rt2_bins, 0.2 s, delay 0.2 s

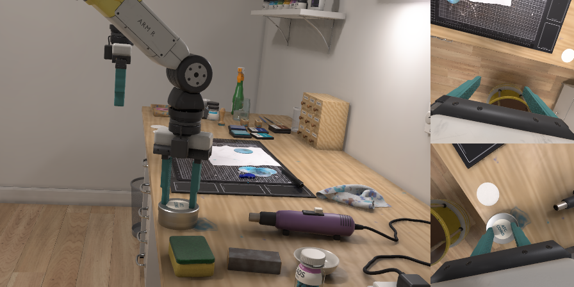R 724 -186 800, 0 0 -100, 95 -30 0, 46. L 589 197 941, 0 0 -100, 0 -100 0, 110. Camera 607 -1162 1158, 18 96 -23, 98 -16 9

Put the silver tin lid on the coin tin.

0 128 129 123 128 128 128 149 128 128 128 128 128 128 0
